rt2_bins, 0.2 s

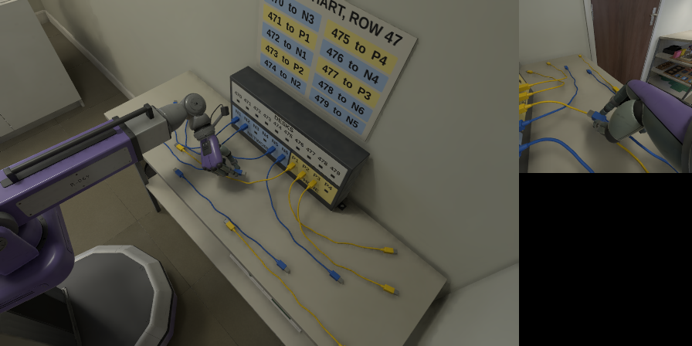R 639 -62 69, 51 -38 -77, -60 -80 0, 0, tips 19 33 122, 18 57 121, 7 32 70, -8 29 64, -17 31 56. Base. Camera 379 -552 873, 33 46 -82, 85 -52 5

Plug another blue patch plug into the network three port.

0 140 144 135 127 127 169 255 127 128 128 128 128 128 128 128 128 128 128 128 128 128 128 128 128 128
